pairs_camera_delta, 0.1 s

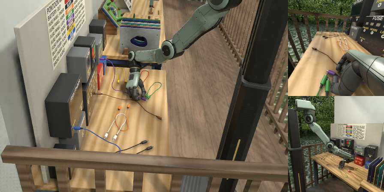R -15 17 1742, 37 88 29, -49 45 -75, 11, tips 22 35 129, 24 78 130, 8 52 89, -14 48 80. Base. Camera 964, 6 -84 -54

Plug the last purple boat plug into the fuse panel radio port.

position x=+2 y=+3 z=+1 rotation rx=+0.1 ry=-0.1 rz=+0.1 grip=+1 thumb thumb_x=+0 thumb_y=+0 thumb_z=+0 index index_x=+0 index_y=+0 index_z=+0 middle middle_x=+0 middle_y=+0 middle_z=+0 ring ring_x=+0 ring_y=+0 ring_z=+0 | base forward=+0 left=+0 turn_left=+0.0
